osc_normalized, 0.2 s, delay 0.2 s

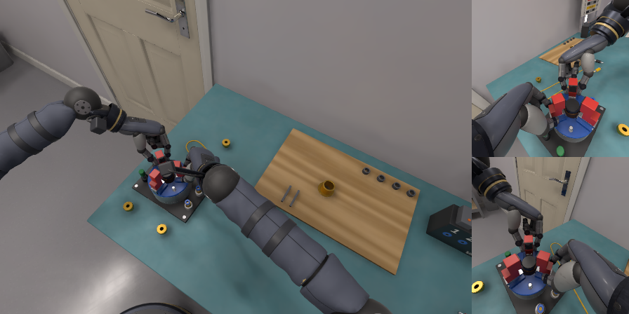R 566 -74 89, -9 46 -88, 98 20 0, 5, tips 16 32 124, 16 60 126, 7 44 65, -9 41 57, -21 40 53. L 593 4 89, -35 -31 -88, -66 75 0, 5, tips 16 -32 124, 17 -60 126, 7 -44 63, -10 -41 57, -22 -41 51. Camera 283 -260 703, 51 10 -86, 23 -97 2

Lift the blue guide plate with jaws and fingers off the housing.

[0.002, -0.003, 0.076, 0.001, 0.005, 0.003, 1.00, 0.000, 0.000, 0.000, 0.000, 0.000, 0.000, 0.000, 0.006, -0.005, 0.000, 0.000, 0.000, 0.000, 0.000, 0.000, 0.003, 0.000, 0.081, 0.006, 0.005, 0.001, 1.00, 0.000, 0.000, 0.000, 0.000, 0.000, 0.000, 0.000, 0.000, 0.000, 0.000, 0.000, 0.000, 0.000, 0.000, 0.000]
